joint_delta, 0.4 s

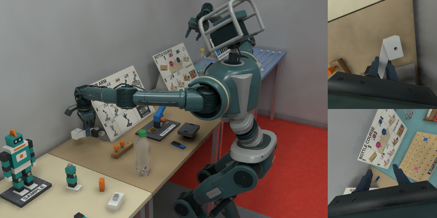R joints 124 74 -82 104 -100 106 78, 440 -443 405, 52 -25 -82, -74 -61 -29, 58. L joints 94 34 -110 51 104 -78 -105, 609 331 74, 1 0 -100, 87 -50 0, 20. Torso joints 275. Base. Camera -436 1385 861, 46 -78 -42, -86 -51 0

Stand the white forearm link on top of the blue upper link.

R501499500498500501499500 L584503494505524424498481 T499 B500500500
